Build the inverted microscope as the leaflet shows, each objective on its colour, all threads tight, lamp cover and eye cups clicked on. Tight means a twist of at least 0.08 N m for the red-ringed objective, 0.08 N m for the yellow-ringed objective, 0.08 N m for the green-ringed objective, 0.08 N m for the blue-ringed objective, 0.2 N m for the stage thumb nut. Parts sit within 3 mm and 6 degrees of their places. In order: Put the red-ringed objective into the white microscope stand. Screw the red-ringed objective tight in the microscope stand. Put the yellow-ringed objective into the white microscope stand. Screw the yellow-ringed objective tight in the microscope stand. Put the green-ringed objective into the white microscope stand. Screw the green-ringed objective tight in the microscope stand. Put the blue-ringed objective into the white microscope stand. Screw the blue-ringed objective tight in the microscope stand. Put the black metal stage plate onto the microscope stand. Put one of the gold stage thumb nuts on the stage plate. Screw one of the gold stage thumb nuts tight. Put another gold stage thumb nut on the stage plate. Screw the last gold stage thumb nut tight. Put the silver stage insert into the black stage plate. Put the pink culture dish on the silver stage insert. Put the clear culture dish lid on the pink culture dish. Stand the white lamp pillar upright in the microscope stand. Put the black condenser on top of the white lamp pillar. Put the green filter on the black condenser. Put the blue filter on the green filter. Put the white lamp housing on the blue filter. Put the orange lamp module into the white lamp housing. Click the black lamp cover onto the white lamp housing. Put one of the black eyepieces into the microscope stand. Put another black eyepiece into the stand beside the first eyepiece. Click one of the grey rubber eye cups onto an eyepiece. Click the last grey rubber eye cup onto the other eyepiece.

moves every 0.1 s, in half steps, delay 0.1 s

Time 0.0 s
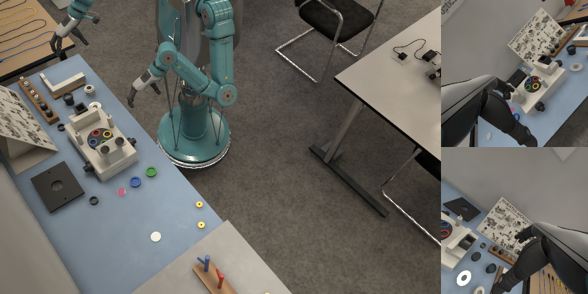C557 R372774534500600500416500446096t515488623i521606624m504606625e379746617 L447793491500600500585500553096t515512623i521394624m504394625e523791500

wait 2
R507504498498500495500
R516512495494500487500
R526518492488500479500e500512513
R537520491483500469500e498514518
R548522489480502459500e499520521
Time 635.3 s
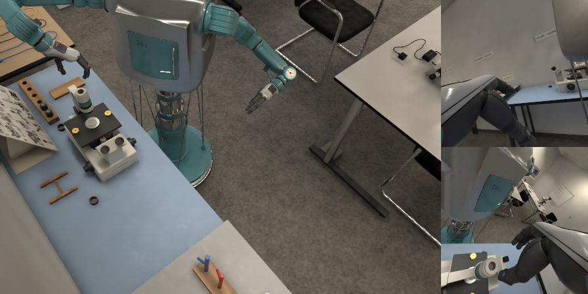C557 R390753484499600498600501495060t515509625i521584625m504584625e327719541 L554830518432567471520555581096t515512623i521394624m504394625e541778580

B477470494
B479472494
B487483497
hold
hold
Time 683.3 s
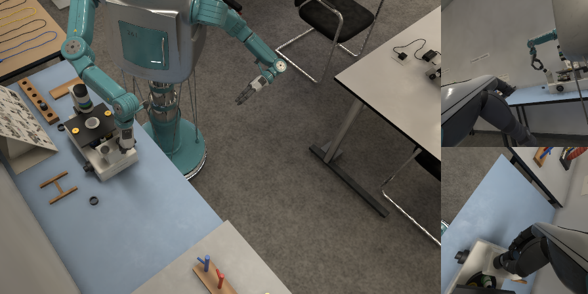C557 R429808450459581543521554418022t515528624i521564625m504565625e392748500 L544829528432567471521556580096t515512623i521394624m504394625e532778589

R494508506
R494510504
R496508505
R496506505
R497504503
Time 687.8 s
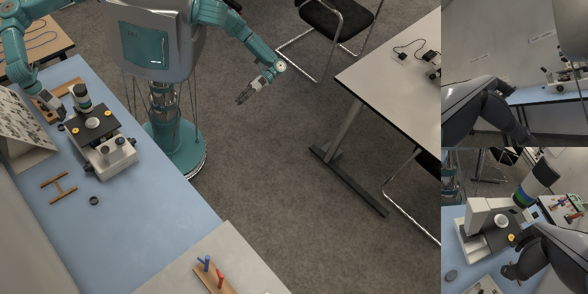C557 R356808480482598507591519463043t515518624i522576625m504575626e322748551 L544829528432567471521556580096t515512623i521394624m504394625e532778590

R425544572497470484500e481492561
R427546572497472484500
R429548573496472486500
R432552574498474487500
R434552575498476489500
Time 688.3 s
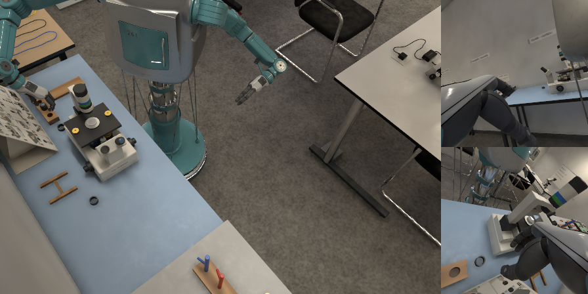C557 R337821500496600501599505487043t515518624i522576625m504575626e319748565 L544829528432567471521556580096t515512623i521394624m504394625e532778590

R436554577499484491500
R438554576499490496500
R443554574
R451554568
R463550553
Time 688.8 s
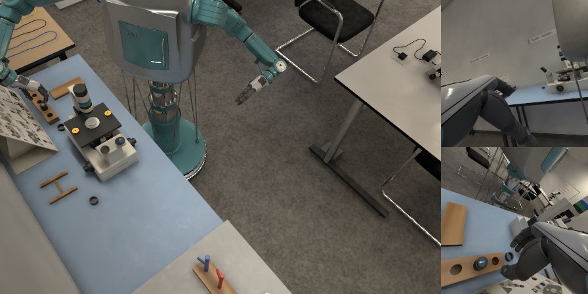C557 R322835519500600500600500495043t515518624i522576625m504575626e319750571 L544829528432567471521556580096t515512623i521394624m504394625e532778590

R476540534
R488524517
hold
hold
hold
hold
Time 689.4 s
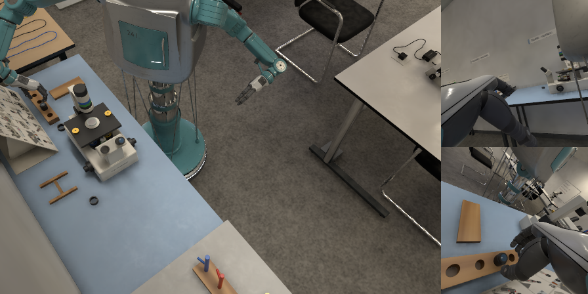C557 R318841524500600500600500495043t515518624i522576625m504575626e320752572 L544829528432567471521556580096t515512623i521394624m504394625e532778590

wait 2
R509518499t500499500i500502500m500502499
R518538498
R518544498m500502500
R511536499
R504530501e508514484
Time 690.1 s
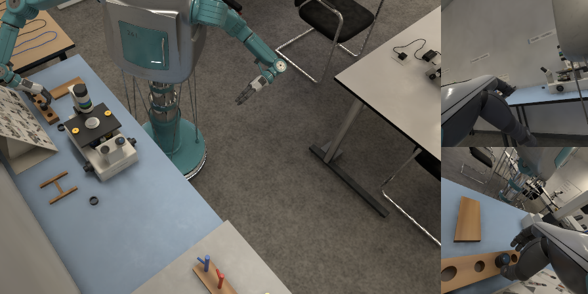C557 R321848524500600500600500495045t515517624i522577625m504577625e322757569 L544829528432567471521556580096t515512623i521394624m504394625e532778590

R502528501
R500522500
R499516502
R500508500
R500504500
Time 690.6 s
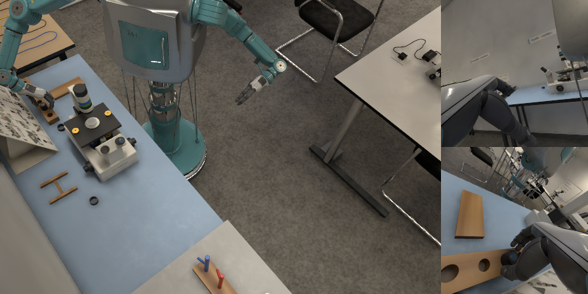C557 R321853524500600500600500495045t515517624i522577625m504578626e323759567 L544830528432567471521556580096t515512623i521394624m504394625e532778589

hold
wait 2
R498500499t500505500i500495500m500495500
R496500501
Rt500505500m500495500
R498500499t500504500i500495500m500495500
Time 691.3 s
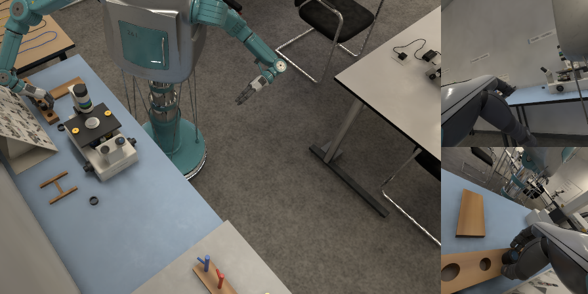C557 R321854524500600500600500495037t515521624i522573625m504574626e324760566 L544829528432567471521556580096t515512623i521394624m504394625e532778589

Rt500504500m500495500
Rt500504500i500496500m500495500
Rt500504500i500495500m500494500
Rt500504500m500494500
Rt500505500i500495500m500497500
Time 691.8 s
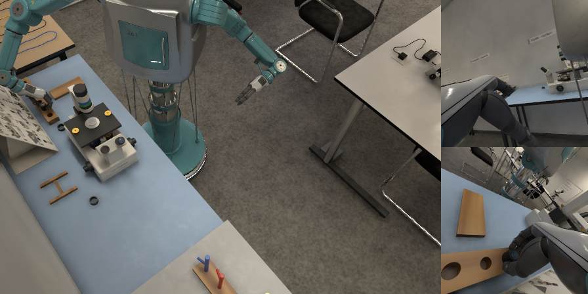C557 R321854524500600500600500495026t515526625i522567625m504567626e324760566 L544829528432567471521556580096t515512623i521394624m504394625e532778589

Rt500501500i499500500
Rt501508498i499496499m500497498
Rt501514496i499492498m500494498
Rt502519494i500488496m500493497
hold
Rt500513497i500492498
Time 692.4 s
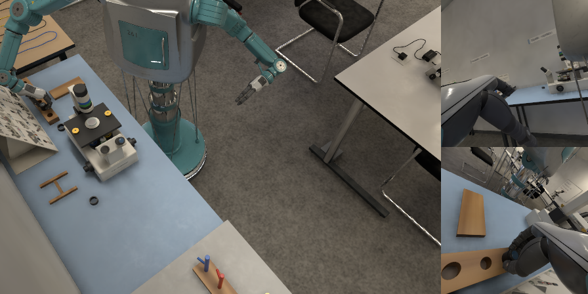C557 R321854524500600500600500495022t516528624i521565625m504565626e324760566 L544829528432567471521556580096t515512623i521394624m504394625e532778589

hold
R500498500
R500484500m501494498
R501468498
R499460497
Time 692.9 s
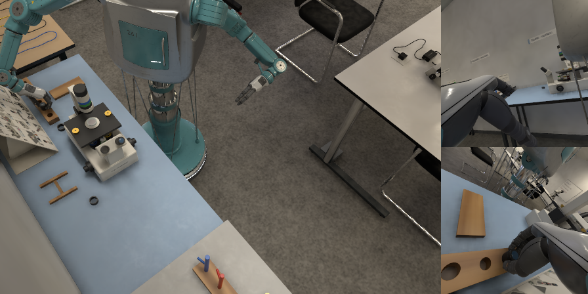C557 R321852524499600500600501495022t515527624i522565625m504565625e322758568 L544829528432567471521556580096t515512623i521394624m504394625e532778589

R501462492t501514496i499492498
R510470472t501516495i499491497m500493497
R519476450t501518495i499490497m500492498
R531468428501506503500t501519494i499489496m500492497
R542452419502512505500i499489497
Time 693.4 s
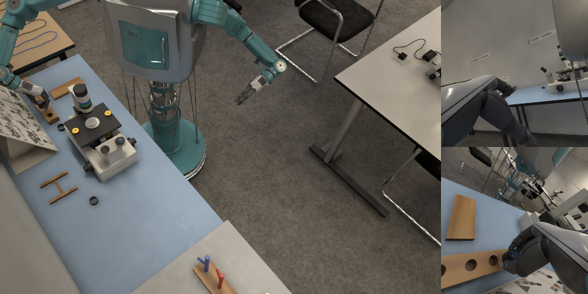C557 R323843516499600500600501495022t515528624i522564625m504565626e321755566 L544829528432567471521556580096t515512623i521394624m504394625e532778589

R552442423503518510500
R554440428502522511500
R556438430502524511500
R557438431502524511500e496478475
R561436434504526514500
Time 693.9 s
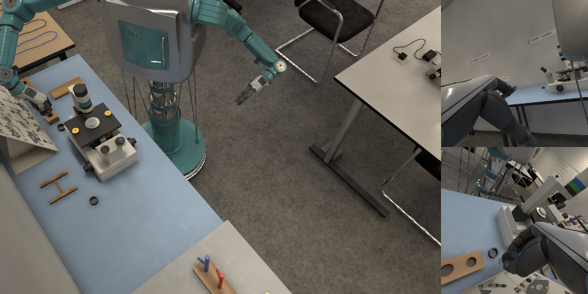C557 R337828496490599504597511477022t515528624i522564625m504565626e320750561 L544829528432567471521556580096t515512623i521394624m504394625e532778589

R562434437504528514500
R564434437504528514500
R563440439504528514500
R566442442504528514500
R570444444504528514500
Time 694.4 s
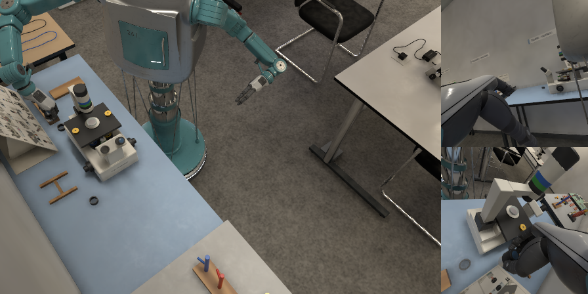C557 R353811480478597511586525455022t515528624i522564625m503565626e322747548 L544829528432567471521556580096t515512623i521394624m504394625e532778590

R575448441504530514500
R580450439503530516500
R585452438503530516500e553484406
R585456438503530516500e561478407
R586466441504528514500e571480410
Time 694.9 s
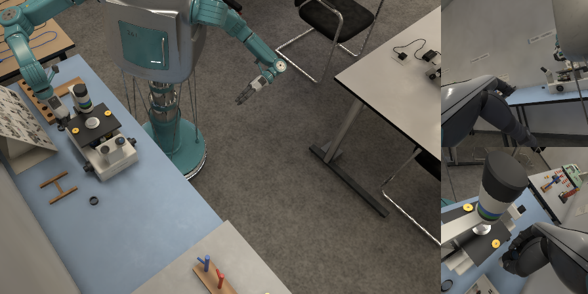C557 R373798464469593522567537435022t515528624i522564625m503565626e334744525 L544829528432567471521556580096t515512623i521394624m504394625e532778590

R589478444504528514500
R592488447504528514500
R594496448504526514500
R595508446502524513500
R594520448502524513500
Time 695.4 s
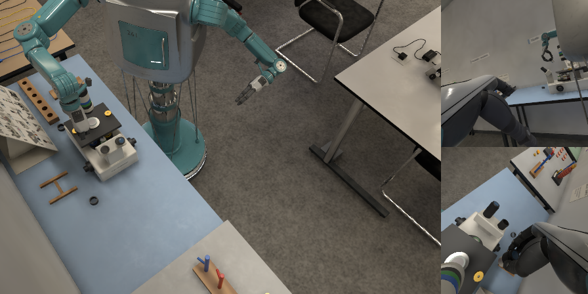C557 R397793449465587534543548423021t515528624i522564625m503565626e360741505 L544829528432568471521556580096t515512623i521394624m504394625e532778590

R588534452502522513500
R580542458502520511500
R562542466501516509500
R544538475500510506500
R522524486499504504500
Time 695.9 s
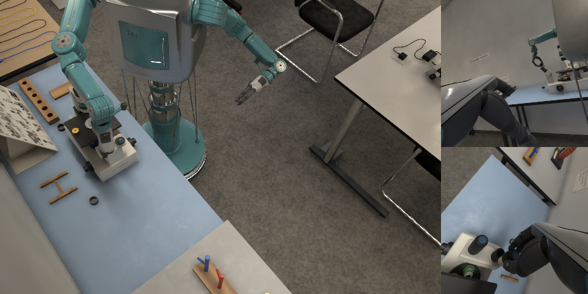C557 R417802439463582544523554419021t515528624i522564625m503565626e394741498 L544830528432568471521556580096t515512623i521394624m504394625e532778590

hold
hold
R498500499498500499500
hold
hold
